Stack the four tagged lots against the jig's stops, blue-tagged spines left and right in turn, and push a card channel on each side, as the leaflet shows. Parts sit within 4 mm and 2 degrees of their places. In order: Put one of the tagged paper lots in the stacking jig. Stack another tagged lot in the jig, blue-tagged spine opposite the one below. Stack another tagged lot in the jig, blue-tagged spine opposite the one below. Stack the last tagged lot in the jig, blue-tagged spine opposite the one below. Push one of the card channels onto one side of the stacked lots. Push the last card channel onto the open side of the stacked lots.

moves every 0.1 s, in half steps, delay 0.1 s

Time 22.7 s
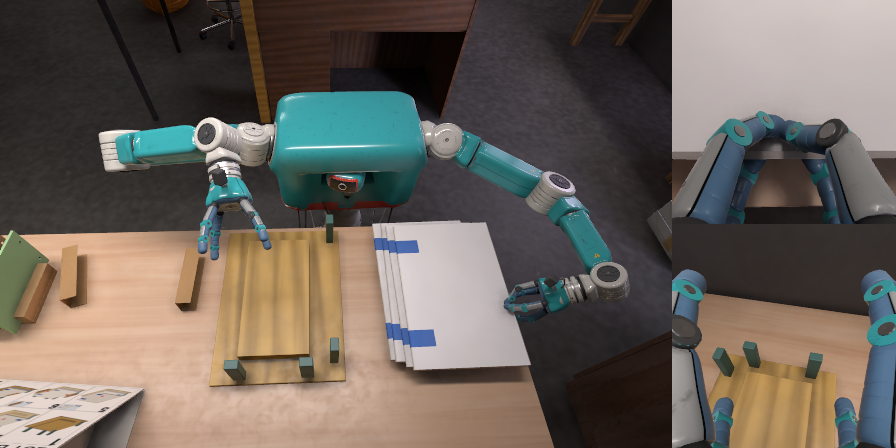C555 R456652342521541411425565512126t500427623i572500623m500572623r428500623e382658411 L611716341417556498459441570018t500504621i508500623m500473623r473500624e650698414

L501476502500500504500
L498456501499500512500
L492436502500500520500t500481486i464500466m501537476r537500476
L485420500500500524500t500478482i462500461m501538473r539500473
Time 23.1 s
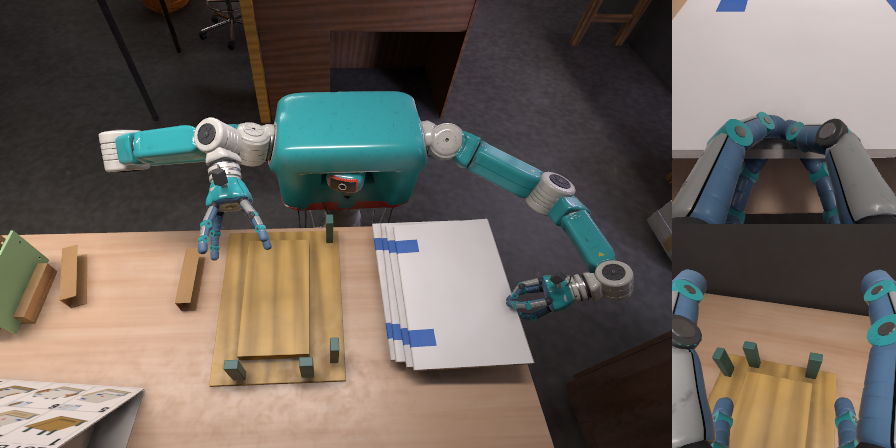C555 R456652342521541411425565512126t500427623i572500623m500572623r428500623e382658411 L610710341413549498464438570015t500504621i507500623m500476622r475500623e650698413

L478412501498500525500t501478483i464500465m501535476r536500476
L476406500498498525500t501482487i467500471m501528483r529501483
L472400502499490518500t501478483i465500466m502531480r531501480
L469394503499480512500t501475479i463500461m502533477r534501476e516464521
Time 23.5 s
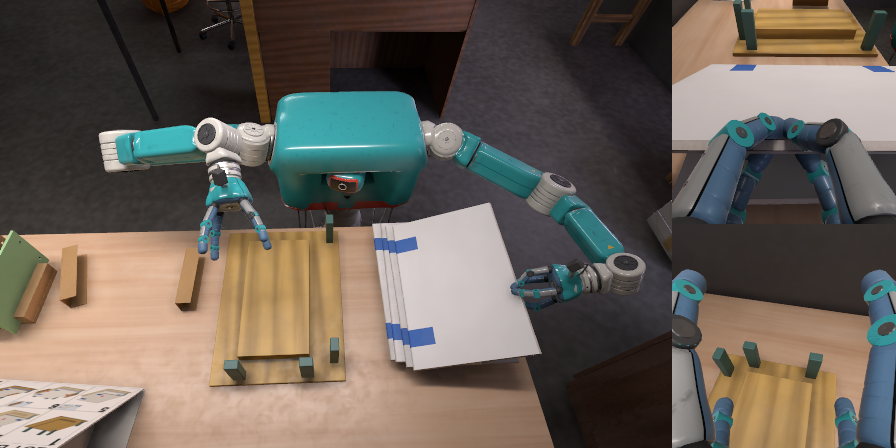C555 R456652342521541411425565512126t500427623i572500623m500572623r428500623e382658411 L605692341405532497475433570013t500506623i507500623m500479620r479500621e649696412

L454400510500470504500t501472476i461500456m502534476r535501475
L439412515501464502500t501472475i461501455m502533477r536502475
L424426517502462499500t501472475i461501455m502533478r536502475
L418436518504462498500t501472475i461501454m502533478r535502475
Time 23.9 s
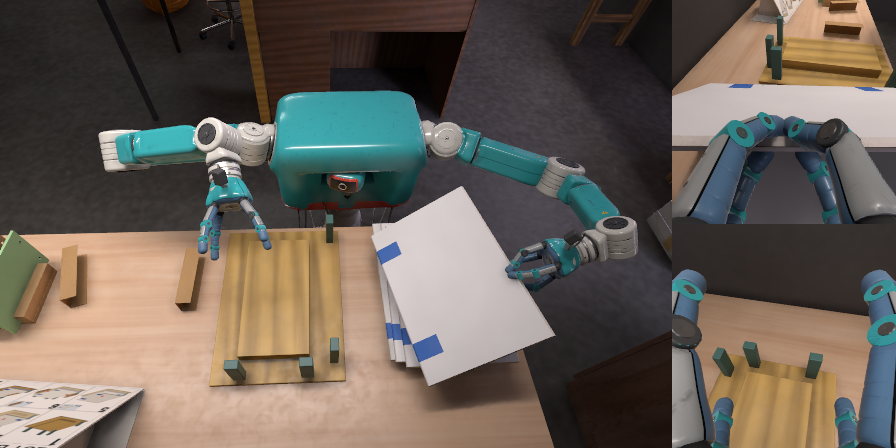C555 R456652342521541411425565512126t500427623i572500623m500572623r428500623e382658411 L594673342409532476460433563014t500507623i507500623m500480620r478500621e653688419

L417444516504464498500t501472475i460501454m502533479r535503475
L420448513504464498500t501471475i460502453m502532479r535503475
L427458503502462499500t501471475i460502453m503532479r535503476
L431468494500460500500t501471475i460502452m503532480r535504476
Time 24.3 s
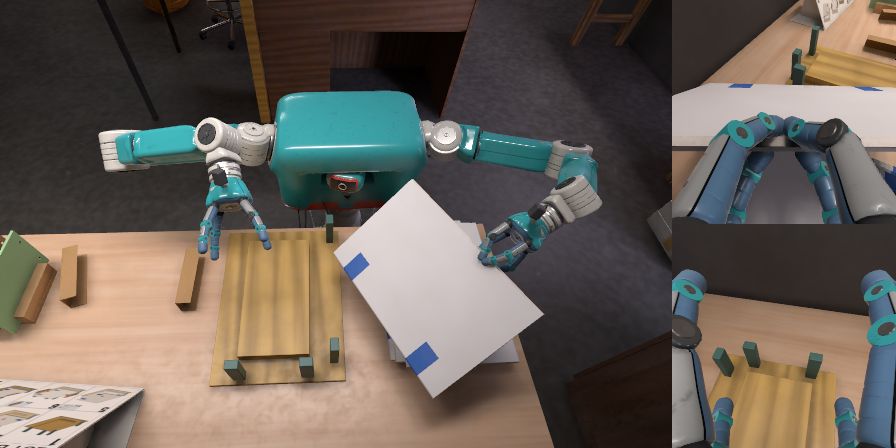C555 R456652342521541411425565512126t500427623i572500623m500572623r428500623e382658411 L577663344421538453441435547014t500507623i507500623m500480620r478500621e654677424

L436478485499462503500t501471475i460502452m503532480r535504476
L440486479497462503500t501471474i460502451m503532480r535504476
L445492472496462506500t501471475i460502451m503531481r535505477
R503496501t500504500i496500500m500496500r504500500 L448496469494462507500t501471474i460502450m503531481r534505477
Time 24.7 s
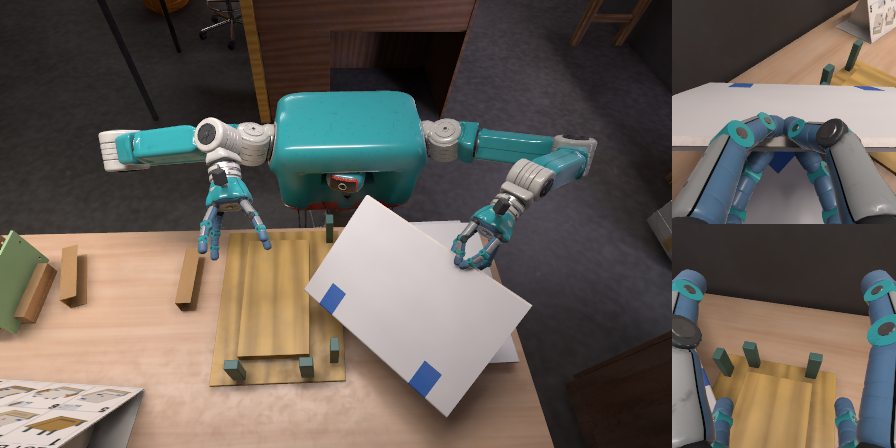C555 R456652342521541411425565512126t500427623i572500623m500572623r428500623e382658411 L564661339438539432428436528013t500507623i507500623m500480620r478500621e650667419

R519492498500502500500t500505502i493500503m500493503r507500503 L447498467494462505500t501471474i460502450m503531481r534505477
R541488494503504501500t500516504i477500505m500477505r523500505 L447496467494462505500t501471474i460502450m503531482r534505477
R565482488504506500500t500505499i495500499m500495499r505500499 L449494466494462505500t501471474i460503449m503530482r534505477
R578478484504508500500t500507498i494500497m500494497r506500497 L451494465494460505500t501471474i460503449m503530483r534506478
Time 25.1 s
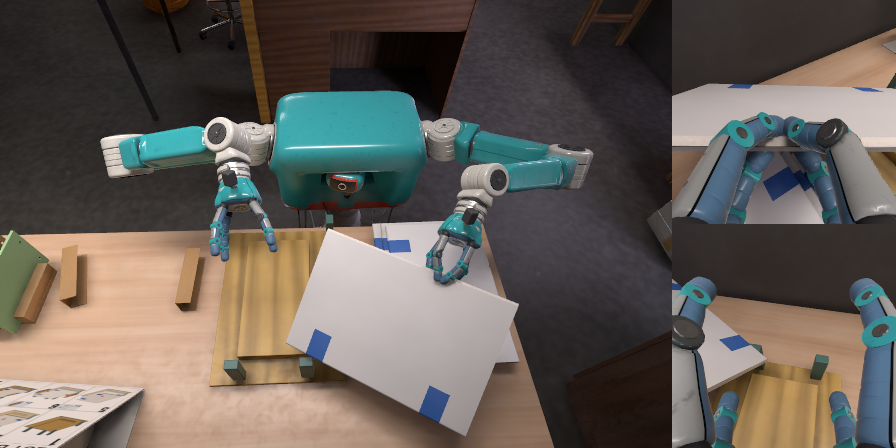C555 R462651341519542411425564514110t500437626i561500627m500561627r439500627e386657406 L553662332459537417424436509013t500507623i507500623m500480620r478500621e640663406

R587476484504510500500t500503497i500500496m500500496r500500496 L449496466494460505500t501471474i460503449m503530483r534506478
R592476484504510500500t500506499i494500498m500494498r506500498 L447496467491462504500t501471474i460503448m504529483r534506478
R594478483504508500500t500507500i490500500m500490500r510500500 L448496469491462504500t501471473i460503447m504529483r533506478
R591482482503508503500t500509500i488500500m500488500r512500500 L451496470493464503500t501471473i460503447m504529484r533507478
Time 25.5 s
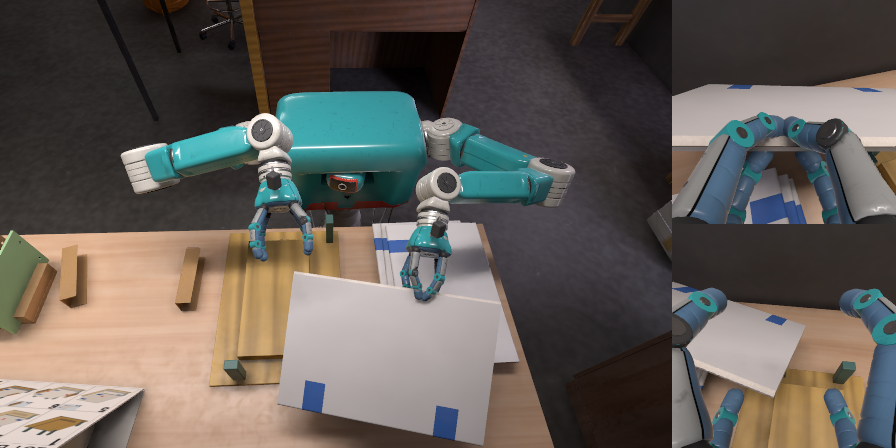C555 R482647336513546412426563522099t500443623i556500623m500556623r444500623e406650391 L543663323484535408425435488013t500507623i507500623m500480620r478500621e622661392

R583496479503508501500t500509500i488500500m500488500r512500500 L459496477493470503500t502471474i460503447m504529485r533507479
R575514476502506499500t500507500i489500500m500489500r511500500 L470496483493478503500t502471474i460503447m504528485r533507479
R558534473t500506500i488500500m500488500r512500500 L483494492493488503500t502471473i460503446m504528485r533507479
R541548474500500500500t500506500i489500500m500489500r511500500 L494494501495496503500t502471473i460503446m504528485r533508479
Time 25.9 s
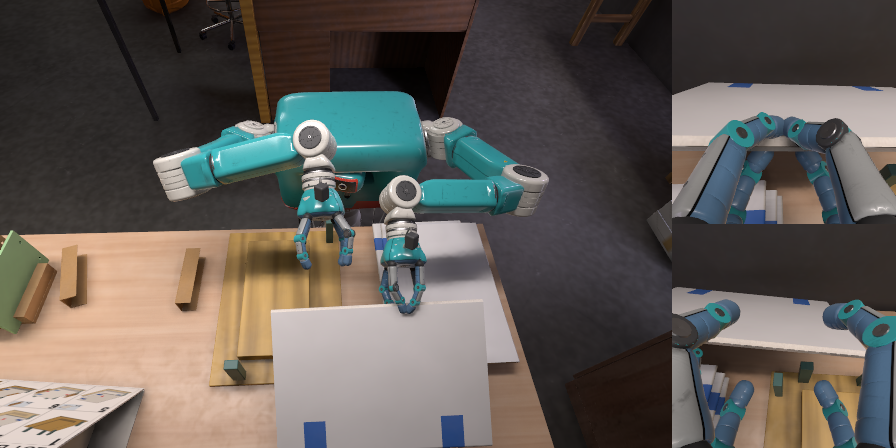C555 R499649331508548413427562528077t500452623i543500623m500543623r457500623e426646384 L535663318503533406429434475014t500506623i507500623m500480620r478500621e604659384

R529548478500500500500t500507500i495500500m500495500r505500500 Lt502471473i460503445m504527485r533508479
R521536484t500511500i495500500m500495500r505500500e515514489 L500492504493500503500t502471473i460503445m504527486r532508479
R512520492t500506499i490500498m500490498r510500498 Lt502471473i460503445m504527487r532508480
Rt500517495i473500490m500473490r527500490 Lt502471473i460503444m505526487r532508480
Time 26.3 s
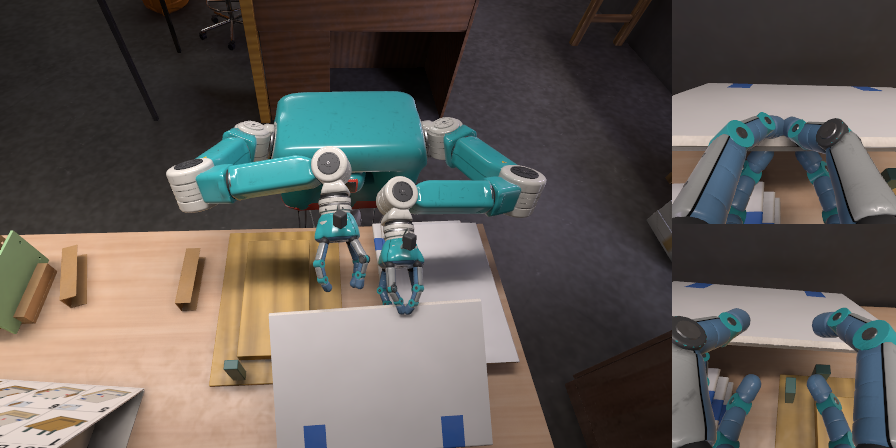C555 R505658326507548413427562528059t500462623i535500623m500535623r465500623e431650380 L535663318503532405430433475014t500506623i507500623m500480620r478500621e603659384

R500498504t500502500i498500500m500498500r502500500 Lt502471473i460503444m505526487r532509480
Rt500501501i507500502m500507502r493500502 L502494504493500503500t502471473i460503444m505526487r532509480
Lt502470473i460503444m505526488r532509481
L500494504t502470473i460503444m505525488r532509481
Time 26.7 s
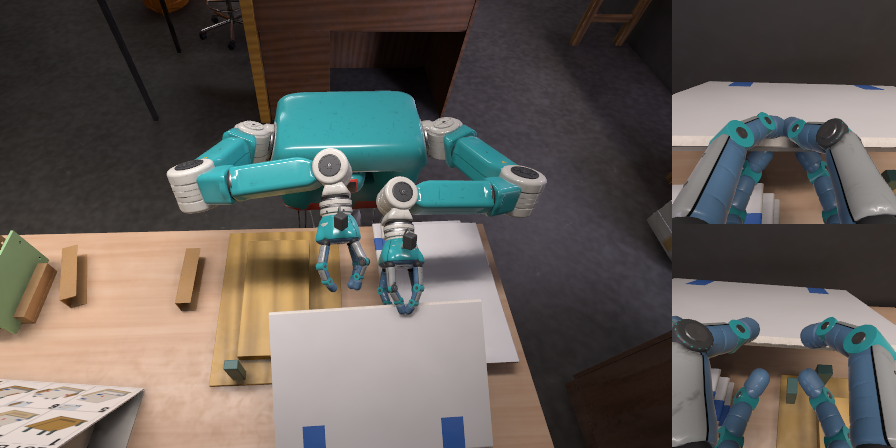C555 R505659326508548413427562528047t500467623i528500622m500528622r472500622e432651380 L535663318503532405430433475013t500506623i507500623m500480620r478500621e603659384

R501498502 Lt502470473i460503444m505525488r532510481
R504508494499502498500 Lt502470473i460503444m505525488r532510481
R507520486498504496500 Lt502470472i460503443m505525488r531510480
R509526481497504495500 Lt502470472i460503443m505525488r531511481
